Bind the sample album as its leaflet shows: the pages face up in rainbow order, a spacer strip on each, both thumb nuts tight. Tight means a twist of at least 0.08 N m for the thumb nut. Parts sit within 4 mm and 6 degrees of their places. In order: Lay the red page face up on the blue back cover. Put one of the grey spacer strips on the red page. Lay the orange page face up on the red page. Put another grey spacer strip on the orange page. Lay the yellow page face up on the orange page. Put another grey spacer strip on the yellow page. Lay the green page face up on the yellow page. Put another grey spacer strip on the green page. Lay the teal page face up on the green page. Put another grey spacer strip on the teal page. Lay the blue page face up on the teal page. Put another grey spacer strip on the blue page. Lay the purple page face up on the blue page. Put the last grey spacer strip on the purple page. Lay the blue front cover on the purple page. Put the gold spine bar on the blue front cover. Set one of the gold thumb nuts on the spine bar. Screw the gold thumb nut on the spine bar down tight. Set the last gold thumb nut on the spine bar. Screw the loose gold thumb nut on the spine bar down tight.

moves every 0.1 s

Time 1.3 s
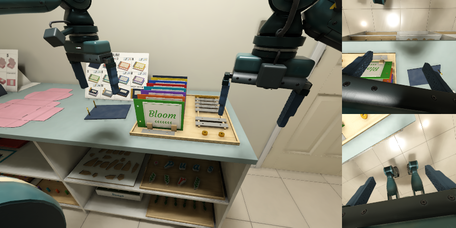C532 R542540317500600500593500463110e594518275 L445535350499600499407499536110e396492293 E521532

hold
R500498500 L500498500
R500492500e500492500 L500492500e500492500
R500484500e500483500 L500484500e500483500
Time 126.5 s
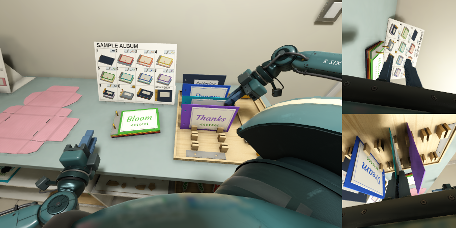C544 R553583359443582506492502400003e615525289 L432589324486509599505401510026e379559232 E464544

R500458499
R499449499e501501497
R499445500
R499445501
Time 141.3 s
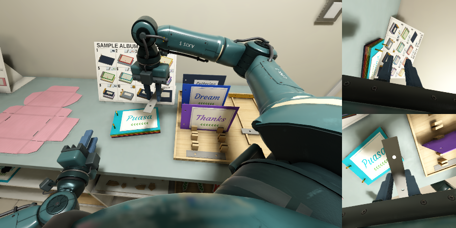C544 R480576355502600500597498477027e552536347 L432589324486509599492401508026e379561230 E464544

R452524508500485500500
R454529509500487500500
R456533509500488501500
R458536508500489501500
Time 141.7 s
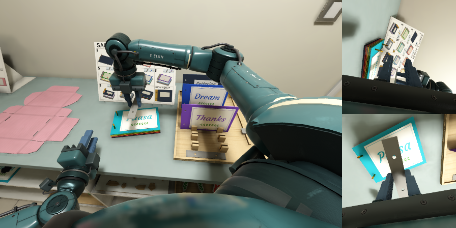C544 R460587359503600501600497497027e533540347 L432590324486509599492401508026e379561230 E464544

R459536508500490501500
R464532506500491501500
R471526505500493501500
R481518504500495501500
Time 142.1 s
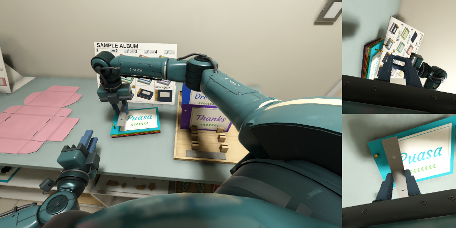C544 R445600361502600501599498510027e517545344 L432590324486509599492401508026e379561230 E464544

R488511503
R494506502500499500500
R497503500500499500500
R499501500
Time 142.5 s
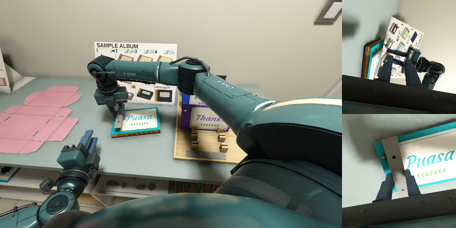C544 R441603362502600501599498513027e513546342 L432590324486509599492401508026e379561230 E464544

hold
hold
hold
R494501499
R488501498
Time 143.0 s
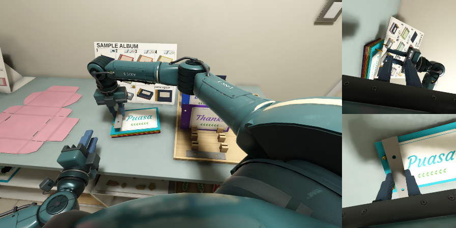C544 R440603362502600501599498513027e512546342 L432589324486509599492401508026e379561230 E464544

R485501498
R487501499
R493503499
R497503500
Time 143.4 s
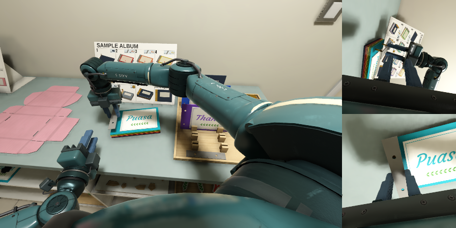C544 R435604361502600501599498513027e507546339 L432590324486509599492401508026e379561230 E464544

R500503501
hold
R500501500
R499501499
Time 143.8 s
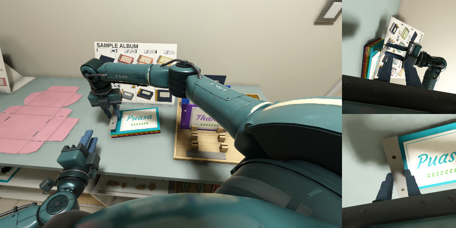C544 R435605361502600501599498513027e506547339 L432590324486509599492401508026e379561230 E464544

R500502498
hold
R501501500
R500501501
